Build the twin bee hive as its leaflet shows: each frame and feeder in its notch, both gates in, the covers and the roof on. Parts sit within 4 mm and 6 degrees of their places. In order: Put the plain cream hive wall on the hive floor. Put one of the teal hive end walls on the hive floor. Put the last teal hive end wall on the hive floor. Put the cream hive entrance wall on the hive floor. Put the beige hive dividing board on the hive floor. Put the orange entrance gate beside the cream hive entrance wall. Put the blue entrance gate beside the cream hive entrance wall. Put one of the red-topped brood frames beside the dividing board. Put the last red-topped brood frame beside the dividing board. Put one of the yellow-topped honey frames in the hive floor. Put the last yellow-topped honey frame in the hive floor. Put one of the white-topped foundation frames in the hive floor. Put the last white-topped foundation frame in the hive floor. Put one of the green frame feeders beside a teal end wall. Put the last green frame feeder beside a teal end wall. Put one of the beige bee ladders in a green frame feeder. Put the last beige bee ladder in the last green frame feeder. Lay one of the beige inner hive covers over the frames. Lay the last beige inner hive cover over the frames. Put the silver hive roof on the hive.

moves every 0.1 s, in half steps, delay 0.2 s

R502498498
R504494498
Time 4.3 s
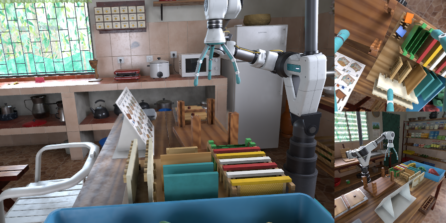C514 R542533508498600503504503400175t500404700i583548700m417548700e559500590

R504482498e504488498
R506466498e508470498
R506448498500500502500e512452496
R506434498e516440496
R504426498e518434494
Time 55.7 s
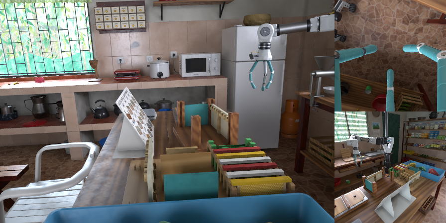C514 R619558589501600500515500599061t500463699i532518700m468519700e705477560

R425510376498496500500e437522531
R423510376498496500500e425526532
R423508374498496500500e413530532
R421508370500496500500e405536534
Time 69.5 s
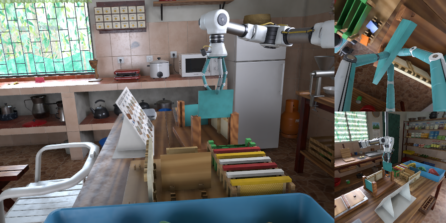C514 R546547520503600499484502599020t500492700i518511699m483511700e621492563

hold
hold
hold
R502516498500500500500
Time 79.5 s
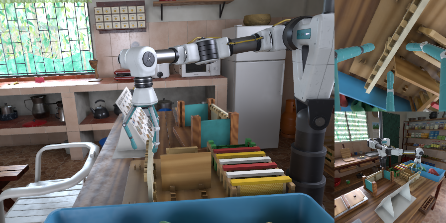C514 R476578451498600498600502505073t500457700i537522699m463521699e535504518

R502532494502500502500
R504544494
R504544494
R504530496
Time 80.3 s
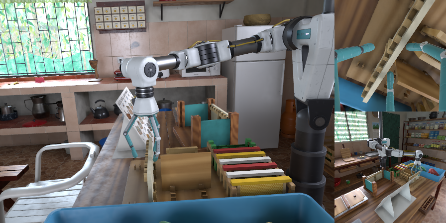C514 R476586450497600498600503505073t500457700i537522699m463521699e535508517

hold
Rt500514500i490494500m510494500
Rt500514501
Rt500515500
Rt500515499
Rt500515499
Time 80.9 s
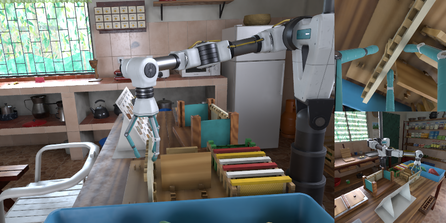C514 R476586450497600498600503505054t500468700i530517699m470517700e536508517

Rt500515499
Rt500515498
Rt500516497i499498500
Rt500514496i498496500m502496499
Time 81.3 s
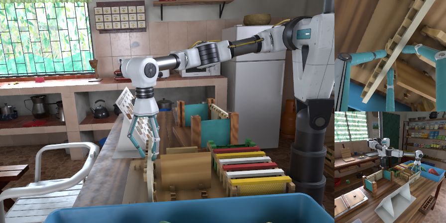C514 R476586450497600498600503505039t500486700i528517699m472517700e536508517

Ri498494500m503494499
Ri498492500m504492499
Ri498491499m504490499
Ri498490499m505489499
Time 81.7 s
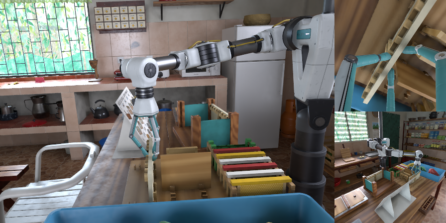C514 R476586451497600498600503505033t500496698i527518700m472518700e536508517

hold
hold
R502476498
R502452496
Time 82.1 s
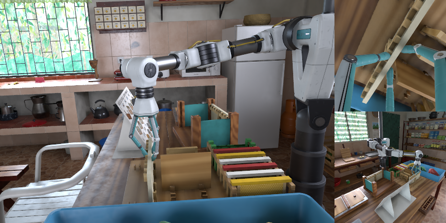C514 R476586450497600498600503505032t500494699i527514700m473515700e536508517

R502416498
R504388500
R504366500500498500500
R506354502500496500500
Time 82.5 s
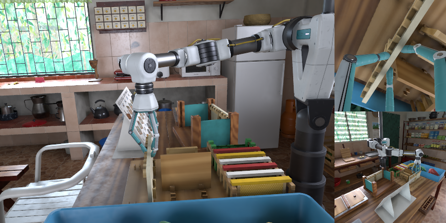C514 R476581450497600498600503505032t500493699i527514700m473514700e535505517

R510348510500488500500
R515350524500476500500
R523360547502458500500
R531378565502442500500
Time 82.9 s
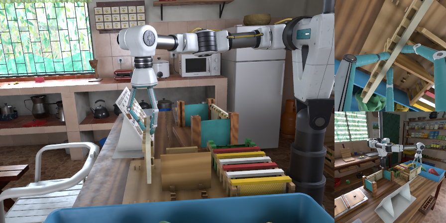C514 R476560451496600498600504507032t500493699i527514700m473514700e534495519

R534404579502430500500
R538428585502424498500
R538448589502420498500
R538462589502420498500e514478598
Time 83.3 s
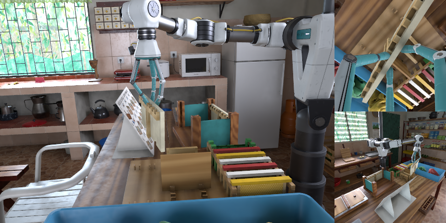C514 R480540460496600498594504533032t500493699i527514700m473514700e534485530

R536472587502420500500e516480596
R534476587502420500500e520472592
R536480585502420500500e526476595
R536480585502420500500e528478591
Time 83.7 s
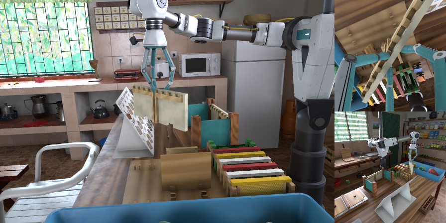C514 R485533474497600497572504570032t500493699i527514700m473514700e535481545

R538480587502420500500
R540478587502420500500
R540478587502420500500e538486587
R540478587502420500500e544480587
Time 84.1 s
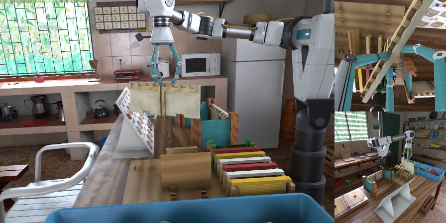C514 R490531488498600497535504593032t500493699i527514700m473514700e539478560

R538478587500420500500e548482587
R538478587500420500500
R538476587500420500500
R538476587502420500500
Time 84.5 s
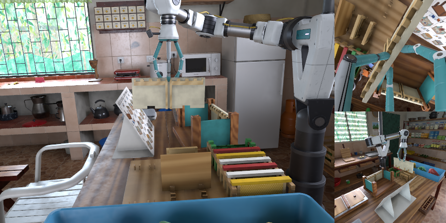C514 R496528502499600497492503600032t500493699i527514700m473514700e546476575

R538476587502420500500
R538476587500420500500e558494571
R538476587500420500500e564488571
R538476589500420500500e566492569
